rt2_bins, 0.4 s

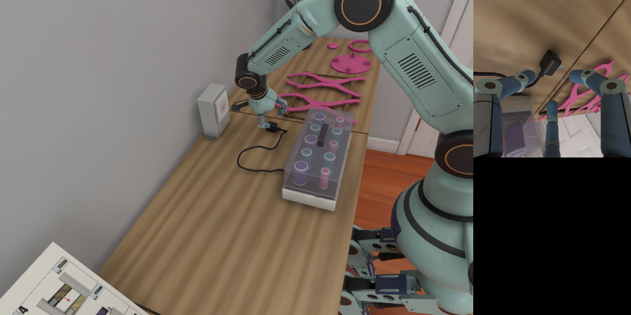R 472 -187 84, -9 -44 -89, 0 -90 44, 54, tips 0 -35 147, 30 18 147, -30 18 146. Base. Camera 193 627 716, 34 -64 -69, -92 -39 -9

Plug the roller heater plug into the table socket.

0 131 127 119 127 127 125 158 128 128 128 128 128 128 128 128 128 128 128 128
